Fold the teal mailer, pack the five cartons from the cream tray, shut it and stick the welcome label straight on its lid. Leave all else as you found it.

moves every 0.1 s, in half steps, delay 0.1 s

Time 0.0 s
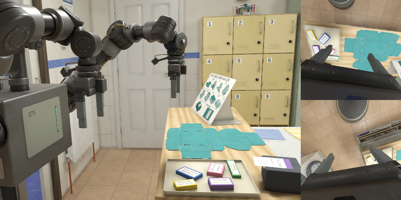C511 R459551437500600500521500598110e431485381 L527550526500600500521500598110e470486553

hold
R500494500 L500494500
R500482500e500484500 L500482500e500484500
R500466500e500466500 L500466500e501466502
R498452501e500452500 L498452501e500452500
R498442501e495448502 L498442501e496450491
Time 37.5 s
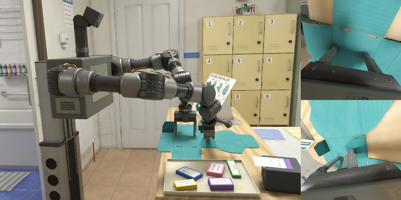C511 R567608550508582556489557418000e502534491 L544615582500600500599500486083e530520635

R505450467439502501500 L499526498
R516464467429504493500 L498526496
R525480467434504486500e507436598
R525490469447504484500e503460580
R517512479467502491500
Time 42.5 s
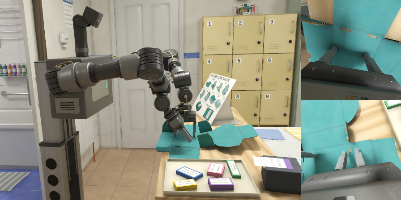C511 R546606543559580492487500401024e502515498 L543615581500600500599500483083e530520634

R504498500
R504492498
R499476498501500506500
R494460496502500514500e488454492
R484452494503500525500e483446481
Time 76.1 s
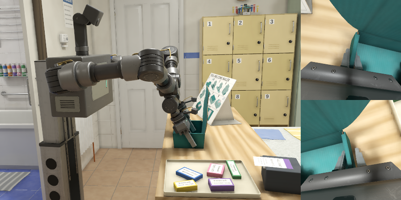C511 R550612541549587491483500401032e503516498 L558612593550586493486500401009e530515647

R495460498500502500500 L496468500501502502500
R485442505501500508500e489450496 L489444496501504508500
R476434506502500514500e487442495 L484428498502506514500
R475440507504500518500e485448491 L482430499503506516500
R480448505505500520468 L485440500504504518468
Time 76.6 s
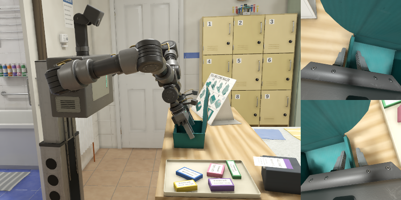C511 R546598541542591492482500402032e500505497 L555598593542590493483500401032e528504650

R489466500500500520500 L490464502508502518500
R496478500496500520500 L496478500511500519500
R495486502492500521500 L496488500515498518500
R495488502490500518500 L496490502515498513500
R496494502493500510500 L496494502510500507500
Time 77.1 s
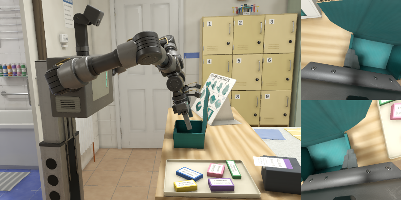C511 R544592542527596490483494402000e499501500 L553592593529596501483506402000e526499648

hold
hold
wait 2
R498500501 L499502498
R496498502
hold
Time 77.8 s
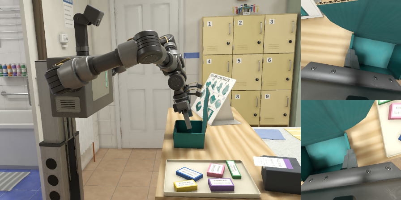C511 R544592542525596487483492402000e500500502 L553592594527596503482508402000e526499645

hold
hold
R499510503 L495508502500498500500
R498518505498498501500 L489518505500496500500
R496526506498496501500 L489524505
R497526503500496500500 L494524505500496500500
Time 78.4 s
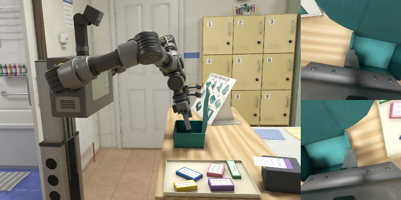C511 R543594543524596487484491402000e500502504 L552594594527596504484508402000e527500645

R498526501 L497526503
R499526498 L498526501
R500524500 L499524498
R502528499 L502528499
R502530499 L502530499
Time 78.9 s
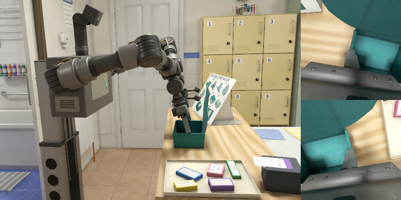C511 R543597543526596488485491402000e501504503 L551597594528596504485508401000e528503645

hold
hold
R501512497 L503512501
R501492497 L502494504
R500476496 L502476504
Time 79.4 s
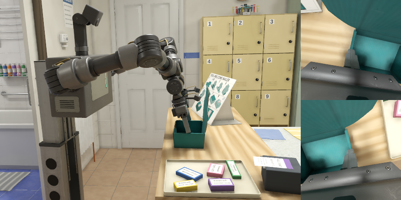C511 R543597543525596488485491402000e501504503 L551597594528596504485509401000e528503645

R495462494501502502500 L496462506501498502500
R468458484503510503500 L470454516498488505500
R444462473507520506500e478458462 L442456528494478511500e484454532
R423462456509530511500e466448443 L422452542492466517500e476440548
R409458444513536514500e457450425 L407446551492460521500e471444563
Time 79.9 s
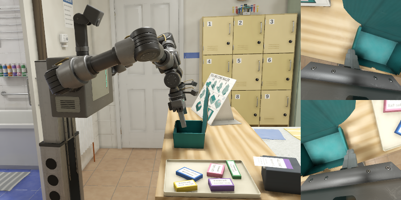C511 R536589539521597489476494403000e498497498 L544588599522598504495506400000e525496649

R395458438514540516500 L399446554491458524500e473460576
R387458435514542516500 L402450555491460524500e472472583
R392460437514540516500e431458410 L418458546492466521500e474480573
R403462441511536515500e426458419 L437466535494472516500
R419466451510530513500e434470431 L463480521498484510500
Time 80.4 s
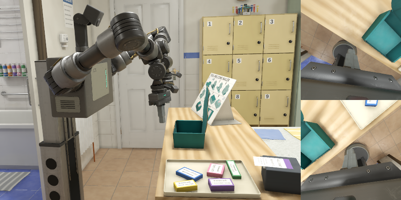C511 R510578523506600496445500416000e484487476 L522575611503600501527500404000e518486667

R437476463508524512500
R466486478505514506500
L502502499
R498500501
hold
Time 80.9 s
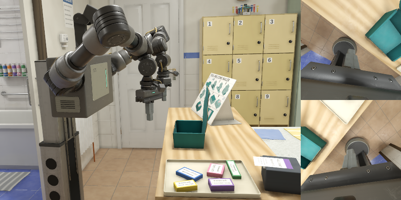C511 R500574516501600500434501425000e473483464 L519574613500600500532500405000e516484671

hold
hold
hold
R501500497 L499498498
hold
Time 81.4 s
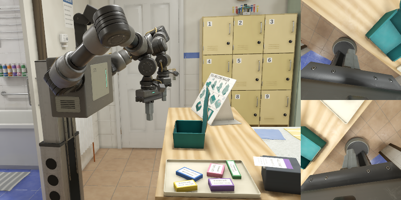C511 R500574516500600500434500425000e473483464 L519574613500600500532500405000e516484671

hold
hold
hold
B500500504
B500500518
L501500502498498501500 B500500537
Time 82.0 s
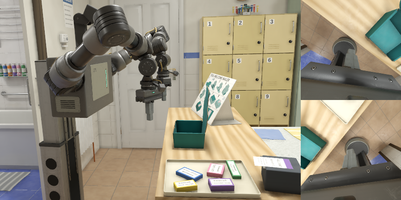C511 R500574516500600500435500424000e474483465 L519574613500600500532500405000e516484671

B500500553
R501498508 B500500559
L498500505500500500500 B500500560
B500500551
B500500536
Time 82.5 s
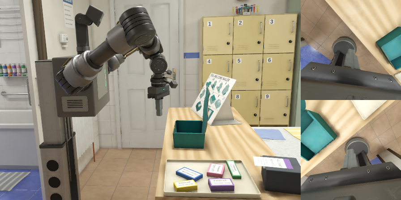C511 R511573535500600500449500414000e494483479 L512574634500600500549500413000e498484690

L499500494 B500500516
R499502494 L502500495
L502500495
hold
hold
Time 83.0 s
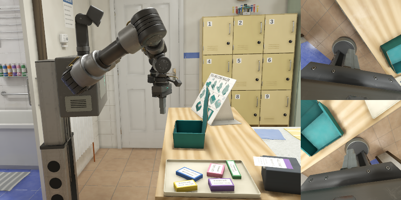C511 R514574541500600500455500411000e501483485 L509574640500600500555500416000e491484696

R499498503
hold
hold
hold
R524518489500524500500 L534514483491516495500
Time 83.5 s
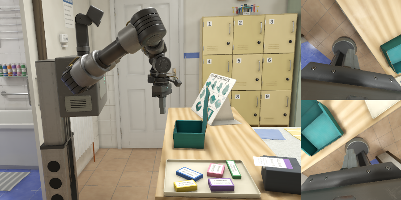C511 R514574541500600500455500411000e501483484 L509574640500600500555500416000e492484696

R550536480500548500500 L572530465481534491500
R574554469500566500500 L606544452474548486500
R587562463500572500500 L625548441469556481500e531564501
R582556459500562500500 L630546437470558476500e532564492
R572542450500548500500 L627542436472556471500e533564485
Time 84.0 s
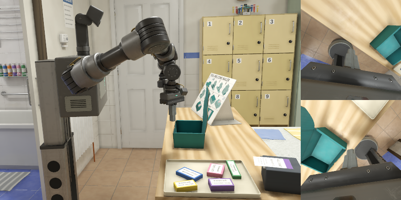C511 R527583536500600500423500436000e505492483 L527581631506598483527482405000e497495696

R550522436499526498500 L611536445476546471500e528558485
R532506420 L590528457480536474500e521546488
R519498395 L553516476488520483500e511528495
R514496380 L520504491494508492500
R511496388e458502440 L503498497
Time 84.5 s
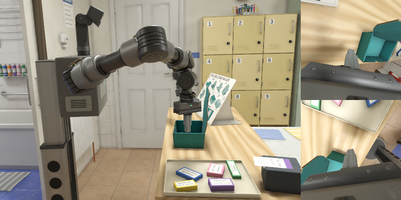C511 R539589518500600500411500454000e503498473 L552590619514591462487463408000e504507692

R514498404500504500540
R522498431500524500540
R528502450498552501540
R532506464498582501540
R532508468497600499540e510518502
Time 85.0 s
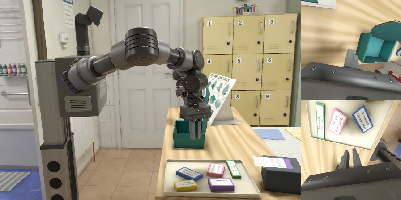C511 R544588496500600500405500470019e496500463 L552589619515591461486463408000e504508692

R530512469499594498536e511516504
R534516467499574498500
R540526462500542500500
R546536457
R544544456
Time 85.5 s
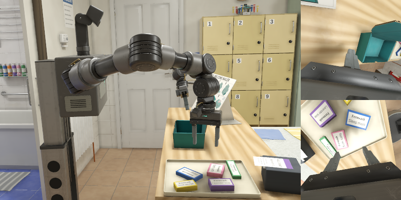C511 R553592487500600500407500537070e499505465 L552589619516591461486463408000e504508692

R537544459
R519528474
R507510490
R500500500
hold
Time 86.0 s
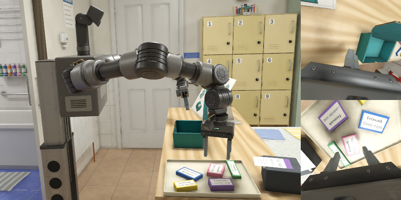C511 R560600479500600500407500537070e503511468 L552589619515591461486463408000e504508692

hold
hold
hold
R499500503 L498500501
hold
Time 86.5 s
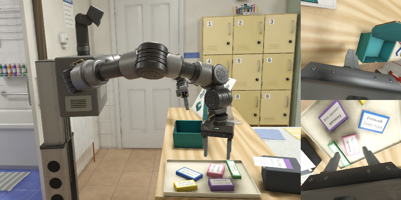C511 R560600479500600500407500537070e503511468 L552589619515591461486462408000e504508692

hold
hold
hold
R497514499
R495532498
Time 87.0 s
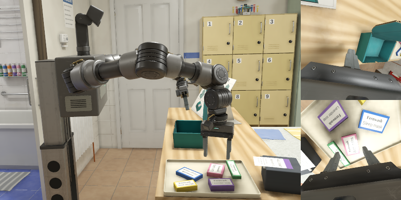C511 R560600480500600500407500537070e503511468 L552589619515591461486462408000e504508692

R495548498
R499552498
R499544498
R500528500
R498516501
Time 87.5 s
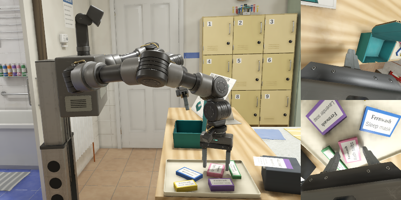C511 R560611479500600500407500537070e504517467 L552589619515591461486463408000e504508692

R498510501e499516498
hold
hold
R500498500
R498502501500500500460
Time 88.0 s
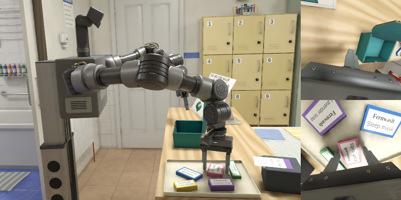C511 R559613479500600500407500537070e504520467 L552589619515591461486462408000e503508693

R498502501500500500460
R500502500500500500460
R499500498500500500460
R499500498500500500460
R499500498500500500490
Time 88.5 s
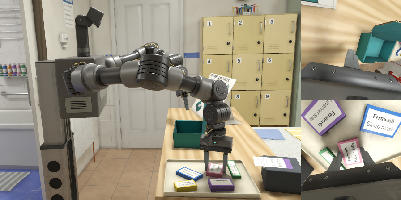C511 R559614479500600500407500537054e504520467 L552589619515591461486462408000e503508693

R500500500500500500490
R500500500500500500490
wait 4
R498486501
R498470501
R498456501
R495444504
R480420524
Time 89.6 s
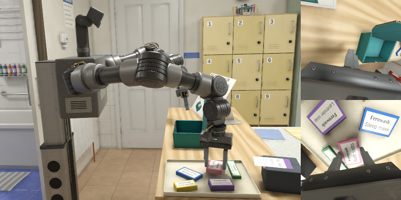C511 R559609479500600500407500537054e503517466 L552589619515591461486462408000e503508692

R462404543
R447416557e471446485
R440442562e474448492
R439470569e483462497
R441486575e492476501
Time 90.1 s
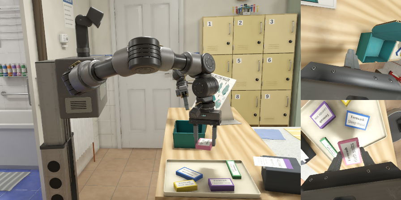C511 R550590489501600499407501537054e497505463 L552589619515591461486462408000e503508692

R452494583501494502500
R463496589501486502500
R471498601501476502500
R476502607501472502500
R485502612500474500500e542488569 L501500502
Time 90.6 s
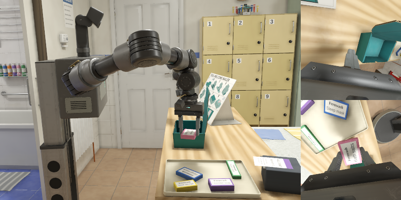C511 R538588513500600499404500526054e501500471 L552589619515591461486463408000e503508692

R497502609500482500500e542488578
R511504607500490500500e543494586
R524506608e544502592
R533506603e540506594
R536510600502500499500e535508596
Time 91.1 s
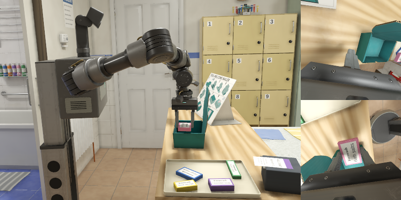C511 R539589538500600499401500515054e510499488 L552589619515591461486463408000e503508693

R533512588
R527510569
R515506539
hold
hold
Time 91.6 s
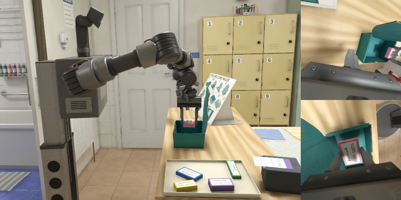C511 R546591558500600499401500515054e517502508 L552590619515591461486462408000e503508693

hold
hold
R503522501
R504546500
R505564498
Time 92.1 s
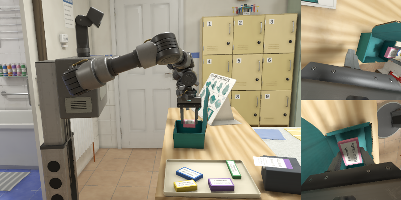C511 R546594558500600500401500515054e518505508 L552589619515591461486462408000e503508693

R506566495
R503566497
R499560498
R496550502
R496536502500500500514e504520505
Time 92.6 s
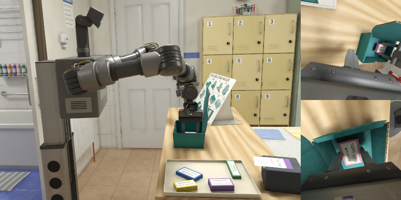C511 R547609557500600500401500515054e520514509 L552589619515591461486462408000e503508693

R498520501500500500513e502506504
hold
hold
R498500501
hold
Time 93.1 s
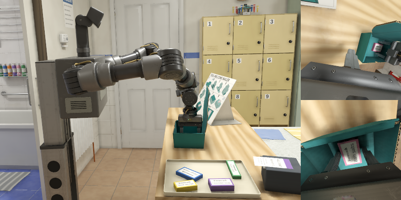C511 R547614557500600500401500515067e520517510 L552589619515591461486462408000e503508693

hold
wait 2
R498474501
R496446502
R496422500
R494416496
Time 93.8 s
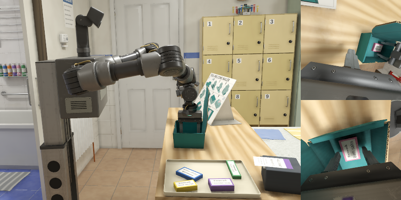C511 R546607558500600500401500515067e520513509 L552589619515591461486462408000e503508693

R494420496
R491434491
R487458475
R482474455e482474455
R471484425e474478428
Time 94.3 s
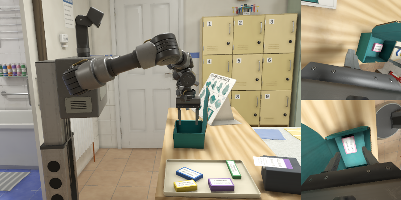C511 R544591553500600500401500515067e515501502 L552589619515591460486462408000e503508693

R462484401
R464486391
R472488390500496500504
R480496393498484501500
R488500396498468501500e453500420
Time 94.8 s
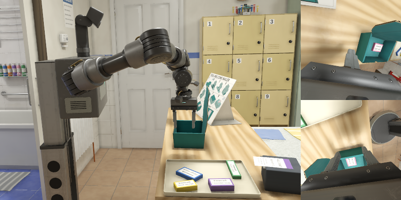C511 R536588529501600500401501513070e507499482 L552589619515591461486462408000e503508693

R496502394500444500497e452500427
R501502390500424500500e449500431
R499506386500414500500e450504437
R498510389498416501500
R499510395498430501500
